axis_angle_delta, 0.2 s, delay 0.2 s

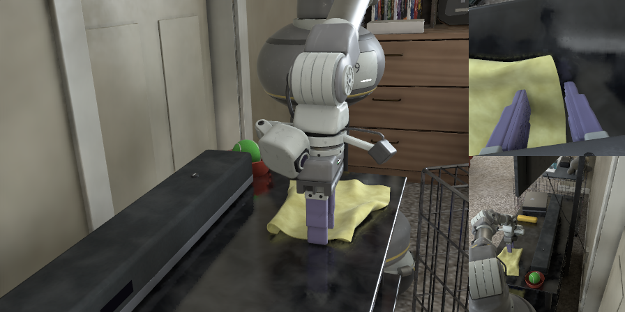R 572 -336 15, 0 0 -100, 74 -68 0, 40. Camera 1128 -666 351, -89 32 -32, 36 93 -6

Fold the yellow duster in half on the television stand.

position: -0.1 0.1 -0.4; rotation: 0.62 -0.78 -0.03 0.1; gripper: 2.6
